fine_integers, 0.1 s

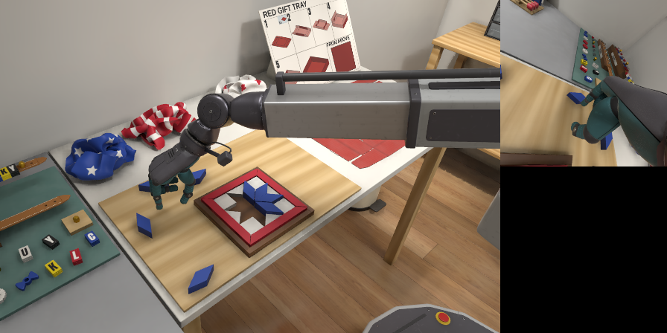R 523 623 870, 0 2 -100, 13 99 2, 19, tips 15 21 122, 16 74 123, 7 37 87, -9 32 78, -18 32 70. Base. Camera -87 800 1492, 66 -40 -64, -49 -87 4
52348,62258,87025,-2014,-31311,-252,1930,1501,2100,12200,1550,7398,12312,667,3663,8663,-857,3154,7790,-1849,3194,7011,0,0,0

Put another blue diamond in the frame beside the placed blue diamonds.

52647,67513,85667,-3520,-31241,-355,1911,1516,2094,12200,1544,7392,12311,665,3617,8608,-859,3155,7749,-1822,3199,7037,-10,3,-1
